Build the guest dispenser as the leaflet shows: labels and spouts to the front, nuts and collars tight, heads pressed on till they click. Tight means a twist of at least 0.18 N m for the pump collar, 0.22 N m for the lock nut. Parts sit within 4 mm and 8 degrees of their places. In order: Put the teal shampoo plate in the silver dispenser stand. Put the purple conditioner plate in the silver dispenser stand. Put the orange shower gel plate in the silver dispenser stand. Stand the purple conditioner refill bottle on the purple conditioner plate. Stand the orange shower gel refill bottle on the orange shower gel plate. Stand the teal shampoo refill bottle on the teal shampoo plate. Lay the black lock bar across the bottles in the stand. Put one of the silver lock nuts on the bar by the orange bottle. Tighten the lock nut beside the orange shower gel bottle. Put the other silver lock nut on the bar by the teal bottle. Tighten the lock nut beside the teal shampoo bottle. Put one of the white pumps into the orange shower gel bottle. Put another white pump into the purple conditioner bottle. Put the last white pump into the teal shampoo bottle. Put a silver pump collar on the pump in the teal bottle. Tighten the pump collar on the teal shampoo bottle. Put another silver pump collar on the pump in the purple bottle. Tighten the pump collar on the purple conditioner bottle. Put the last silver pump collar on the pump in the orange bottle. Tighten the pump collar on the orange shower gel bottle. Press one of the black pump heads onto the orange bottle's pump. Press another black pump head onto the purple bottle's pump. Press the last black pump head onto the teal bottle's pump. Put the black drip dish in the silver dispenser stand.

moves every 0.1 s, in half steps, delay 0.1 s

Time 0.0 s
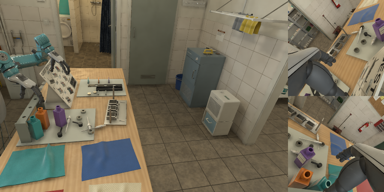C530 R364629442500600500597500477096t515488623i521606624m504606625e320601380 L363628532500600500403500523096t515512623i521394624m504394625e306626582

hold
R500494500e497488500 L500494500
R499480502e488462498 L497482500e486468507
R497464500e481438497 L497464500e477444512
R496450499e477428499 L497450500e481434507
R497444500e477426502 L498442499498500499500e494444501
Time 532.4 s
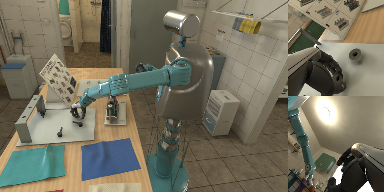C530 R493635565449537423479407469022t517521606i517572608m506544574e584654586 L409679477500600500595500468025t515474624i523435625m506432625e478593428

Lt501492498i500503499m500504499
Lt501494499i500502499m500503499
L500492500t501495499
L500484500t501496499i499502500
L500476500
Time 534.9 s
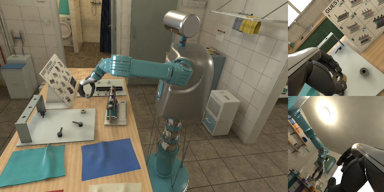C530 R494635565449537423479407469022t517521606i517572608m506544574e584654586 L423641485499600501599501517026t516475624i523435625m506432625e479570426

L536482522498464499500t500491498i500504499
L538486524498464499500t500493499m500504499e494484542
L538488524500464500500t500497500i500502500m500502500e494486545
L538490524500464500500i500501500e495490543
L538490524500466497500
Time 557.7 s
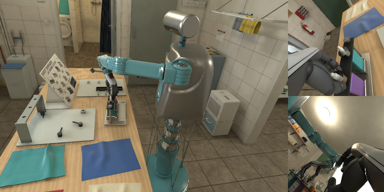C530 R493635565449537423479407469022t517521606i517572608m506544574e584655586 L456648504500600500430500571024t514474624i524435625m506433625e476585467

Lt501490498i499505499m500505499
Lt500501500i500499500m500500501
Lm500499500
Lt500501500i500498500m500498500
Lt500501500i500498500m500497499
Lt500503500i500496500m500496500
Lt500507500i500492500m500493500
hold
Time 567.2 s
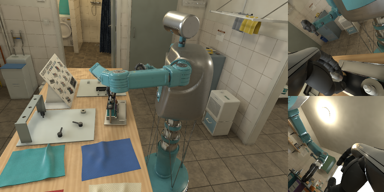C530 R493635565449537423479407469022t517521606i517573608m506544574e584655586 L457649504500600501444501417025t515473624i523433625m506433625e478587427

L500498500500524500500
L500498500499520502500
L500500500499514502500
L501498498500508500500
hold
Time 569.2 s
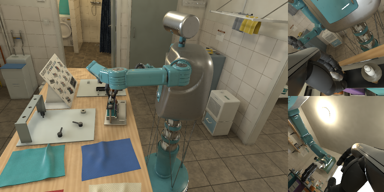C530 R493635565449537423479407469022t517521606i517572608m506544574e584655586 L456649504500600501418500442025t518473624i524433625m506433625e475589437

L500500500500516500500
L501500498500512500500
L501500498500508500500
Lt492480494i498510497m501509497
hold
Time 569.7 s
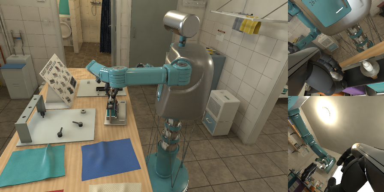C530 R493635565449537423479407469022t517521606i517572608m506544574e584654586 L456649504500600501413501451024t518473624i524433625m506433625e475589440

hold
L498500499500508500500
L498500499500514500500
L500500500500516500500t491480493
L500500500499516502500
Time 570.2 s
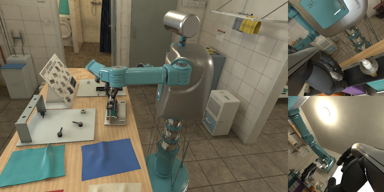C530 R493635565449537423479407469022t517521606i517573608m506544574e584654586 L456649504500600501410501456025t518473624i524433625m506433625e475589442

L498500499499512502500
L498500499
Lt489480493
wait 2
Lt494490497i500505498m500505498
Lt501500500i500501500m500501500
Lt500501500i500499500m500499500
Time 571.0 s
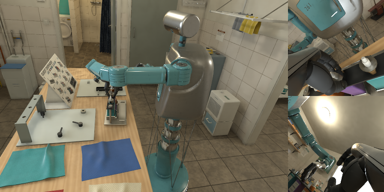C530 R494635565449537423479407469022t517521606i517573608m506544574e584654586 L456649504500600500408500460025t518473624i524433625m506433625e475589444

Lt500502500i500498500m500498500
Lt498502500i500497500m500498500
Lt499502500i500497500m500497500
Lt497508500i500493500m500492500
Lm501492500
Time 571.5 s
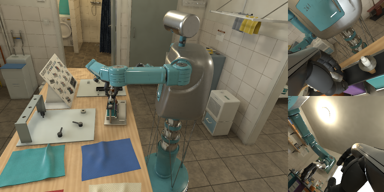C530 R493635565449537423479407469022t517521606i517573608m506544574e584654586 L456649504500600500408500461031t519476625i524429625m506430625e475589444

Lt497505500i500496500m501495500
hold
Lm500501500
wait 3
L500488500
L500474500t500501500i500499500m500499500
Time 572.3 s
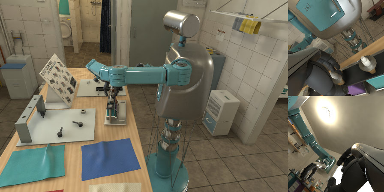C530 R493635565449537423479407469022t517521606i517573608m506544574e584654586 L456649504500600500408500462044t515483625i524424625m506424625e475589444

L498452499
L496440499500498500500
L487450500500486500500e499470492
L481472497500474500500
L478490495498466499500
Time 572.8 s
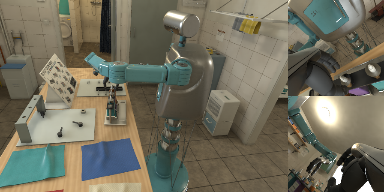C530 R494635565449537423479407469022t517521606i517573608m506544574e584655586 L455638504499600500409500458045t515483625i524423625m506423625e475583443

L478498495501462498500t500501500i500499500
L478504495501460498500
L478506495500460500500
L475508495500460500500e505496475
L473510495500462500500m500499500
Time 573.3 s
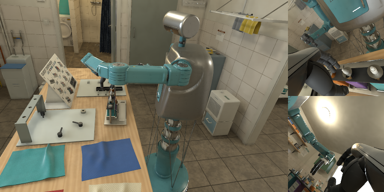C530 R493635565449537423479407469022t517521606i517573608m506544574e584655586 L449637502500600500429500430046t515484625i524422625m506423625e475583436

L473508495500462500500
L474510494500460500500
L475510495502460501500
L478510495502462501500
L478510495500462500500
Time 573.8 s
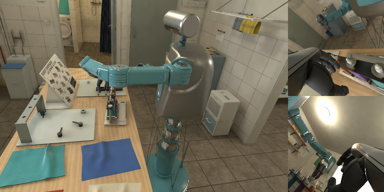C530 R493635565449537423479407469022t517521606i517572608m506544574e584654586 L442640501500600500458500409047t515484625i524422625m507422625e477583430

L475510495500462500500e505490481
L477508496500460500500
L477506496500460500500t500501500i500499500
L477508496500462500500
L475508495499462502500
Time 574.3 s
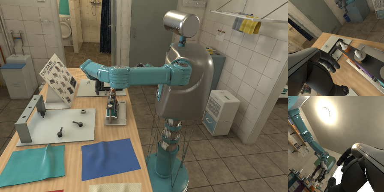C530 R493635565449537423479407469022t517521606i517573608m506544574e584654586 L436642500501600500493500400047t515484625i524422625m507422625e478582425

L474510494499462502500
L475508495502462501500m500499500
L477510496502460501500e503478497
L477510496500460500500
L478512498500462500500
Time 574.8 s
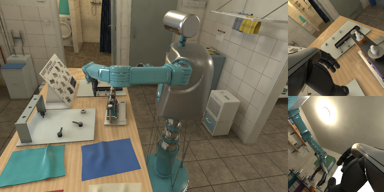C530 R493635565449537423479407469022t517521606i517572608m506544574e584654586 L430644499500600500528500404048t515485625i524421625m507421625e479578423

L480514496500462500500t500501500i500499500
L481514495500462500500
L480514493500462500500
L478520495500466500500e496490517
L474528497499470502500e493508518
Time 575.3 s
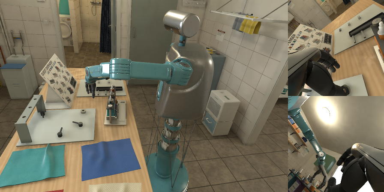C530 R493635565449537423479407469022t517521606i517572608m506544574e584654586 L424648497501600500560500420049t515485625i524421625m507421625e479572425

L470542496499472502500e492524519
L467552496500474500500e490540521
L467560496500476500500e491546524
L470568496500476500500t500499500m500501500e490546531
L470564496500478500500i500501500
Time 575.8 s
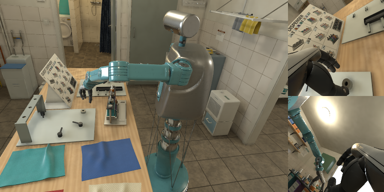C530 R494635565449537423479407469022t517521606i517573608m506544574e584655586 L416660496501600500578499437049t515486625i524421625m507421625e477580431

L471556497500478500500
L480546496499482502500e499542520
L485530496500488503500e501534508
L491516498
hold
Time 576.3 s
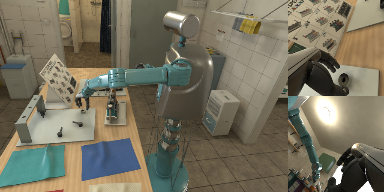C530 R493635565449537423479407469022t517521606i517573608m506544574e584655586 L410673495501600500587499451048t515485625i524421625m507422625e476590437

hold
hold
hold
L501508498t500499500i500501500
L501516498i500500501
L501520498t500495499i500502500m500502499
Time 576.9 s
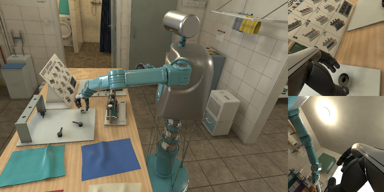C530 R493635565449537423479407469022t517521606i517573608m506544574e584655586 L410674495500600500588500452048t515485625i524422625m507422625e476591437

L500518500499498502500t500499500i500501500m500501500
L500516500
L500514500
L500512500
L500512500
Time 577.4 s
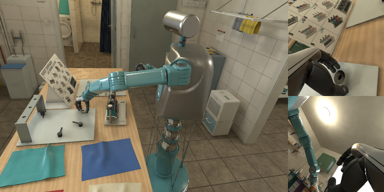C530 R493635565449537423479407469022t517521606i517573608m506544574e584655586 L410679495500600500588500453045t515483624i524423625m507423625e476594439

hold
hold
hold
Lt500495500i500505500m500505500
hold
Lt500495500i500505500m500505500
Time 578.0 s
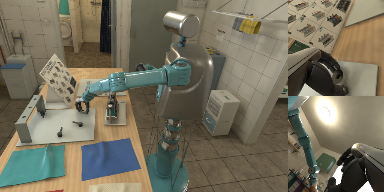C530 R493635565449537423479407469022t517521606i517572608m506544574e584655586 L410680495500600500588500453044t515483625i524424625m506424625e476596439

Lt500495500i500505500m500505500
Lt500495500i500505500m500505500
Lt500495500
Lt500496499
Lt501489497i499505499m500505498
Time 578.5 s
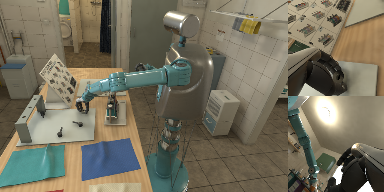C530 R493635565449537423479407469022t517521606i517573608m506544574e584655586 L410680495500600500588500453030t515477625i524432626m506432625e476595439

Lt501482495i499508498m500508497
Lt501486496m500507497
Lt500491498i499506498m500506498
hold
Li499505499
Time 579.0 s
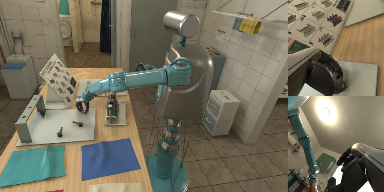C530 R493635565449537423479407469022t517521606i517573608m506544574e584655586 L410680495500600500588500453026t516474624i524433625m507432625e476596439

Lt500490498
hold
hold
L500492500
L500482500t500491498i500504499m499504499
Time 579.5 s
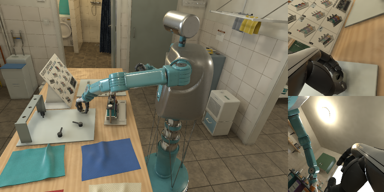C530 R493635565449537423479407469022t517521606i517573608m506544574e584655586 L410680495500600500588500453027t515475624i523433625m507433625e476596439

L498474499
L498472499t500492499
L500476500i499503499
L500478500
L502486501t500493499
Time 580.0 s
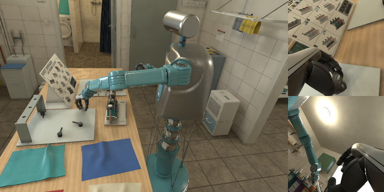C530 R493635565449537423479407469022t517521606i517572608m506544574e584655586 L410674495499600500588500453027t515475624i524433625m506432625e476592437

Lt500494499i500502500m500503499
Lt500495499
hold
Lt500496499i500501499
L502494501500498500500t500497499m501502499
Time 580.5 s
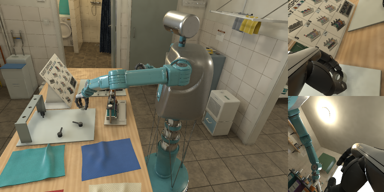C530 R493635565449537423479407469022t517521606i517573608m506544574e584655586 L410673495500600500588500453027t515475625i524433625m506432625e476591437

L505484504500494500500t499498499
L511462509500486500500t500495499e497468497
L521438515500478500500t500491498i499503500m500504499e498450496
L529420519500470500500t501487497i499505499m499506498e501442496
L533410520500466500500t501485496i499507498m499508497e501442498
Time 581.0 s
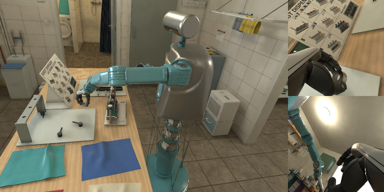C530 R493635565449537423479407469022t517521606i517572608m506544574e584655586 L412665497500600500592500461027t515475624i524433625m507432625e475585436

L535410521498464499500t501484496i499507498e502444507
L539416522500462497500t501483496i499508498m500510497e503446515
L540430523500462497500t501484496e504452524
L537454521498462499500m500509497e501468533
L533472520498462499500t500486497i499506499m500508498e500478537
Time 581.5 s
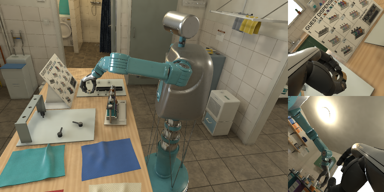C530 R493635565449537423479407469022t517521606i517573608m506544574e584655586 L422643502500600500600500493025t515474624i524434625m506433625e476570438

L530482520500462500500t500488497i499505499m500506498e499486541
L532484521500462500500t500491498i500503499m500505498e500488544
L536488522498462499500t500494499i500502500m500504499
L535486524500462500500t500495499m500503499
L536492522500462500500t500496499i500502500m500504499
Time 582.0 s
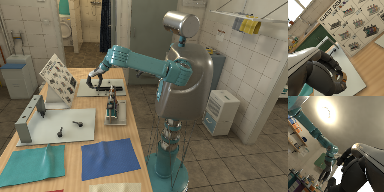C530 R493635565449537423479407469022t517521606i517573608m506544574e584654586 L430637508500600500596500528026t515474624i524434625m506432625e476566448

L533490523498462499500m500503499
L533492523498464499500t500497499i500501499
L533490523500464500500
L533490520500462500500t500495499e508498546
L532490521500462500500t500492499i499502500m500504499e510500547
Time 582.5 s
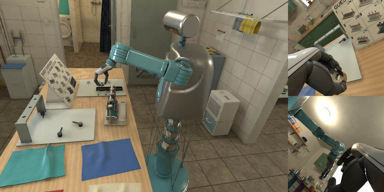C530 R493635565449537423479407469022t517521606i517573608m506544574e584655586 L440635514500600500581500559028t515476624i524434625m506432625e477567460

L532492521500464500500t501488498i499504500m500506498e508508543
L532496521498468499500t501487497i499505499m500507497e505522535
L530500520498476499500t501489498m500507498e504528527
L531506519500484500500t500492498i499504499m500505498e500532521
L535512521500490500500t500493499m500505499e500536518
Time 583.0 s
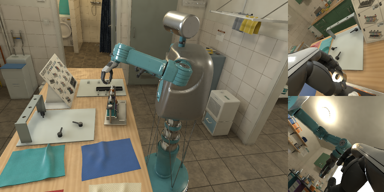C530 R493635565449537423479407469022t517521606i517572608m506544574e584655586 L448633519500600500559500580026t515474624i524434625m507432625e479570471

L531520519500494500500t500494499i500502500m500504499e500538518
L521520515500496500500t500495499e501532514
L511518509t500495499m500503499e501522508
L504520501t500496499i500501499
L500518500
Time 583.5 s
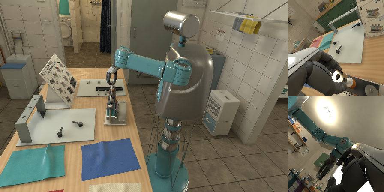C530 R494635565449537423479407469022t517521606i517572608m506544574e584655586 L455637523500600500554500584027t515475624i524434625m507432625e479578475

L498516499t500497500i499501500
L500512500t500496499
L500506500t500493499i499502500m500504499
L500502500
Lt500495499
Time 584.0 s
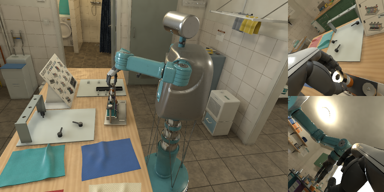C530 R493635565449537423479407469022t517521606i517573608m506544574e584655587 L455641523500600500555500584027t515476624i524434625m507432625e479580475

Lt500496499m500503499
hold
L499504502i500501499
L497508503i500501500
L497512503
L497516503t501493499i500502500m499504499e502520501
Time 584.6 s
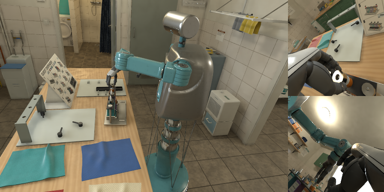C530 R493635565449537423479407469022t517521606i517573608m506544574e584655587 L454642524500600500555500584027t515476624i524434625m507432625e479581475

L499518502e500524500
L500514500t501494499e500522500
L500508500t500495499m500503499
Lt499496499
hold
